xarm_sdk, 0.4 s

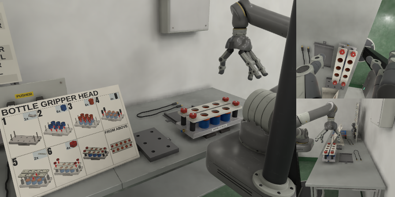R 390 -267 249, 0 0 -100, -99 -11 0, 127, tips 0 -75 177, 30 124 157, 0 76 179, -30 125 157. Base. Camera -268 625 524, 80 -48 -36, -53 -85 -4
arm.set_servo_cartesian([390.1, -267.4, 249.3, 179.9, 0.1, -83.5])
arm.set_gripper_position(711)
arm.move_thumb(0.0, -75.2, 176.6)
arm.move_index(30.3, 124.2, 157.3)
arm.move_middle(0.0, 75.5, 178.7)
arm.move_ring(-30.3, 124.9, 156.7)
base.move(0.0, 0.0, 0.0)

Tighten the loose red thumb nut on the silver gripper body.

arm.set_servo_cartesian([388.7, -271.8, 257.1, 180.0, 0.0, -83.6])
arm.set_gripper_position(850)
arm.move_thumb(0.0, -93.0, 176.1)
arm.move_index(30.3, 124.5, 157.1)
arm.move_middle(0.0, 90.5, 177.7)
arm.move_ring(-30.3, 125.4, 156.8)
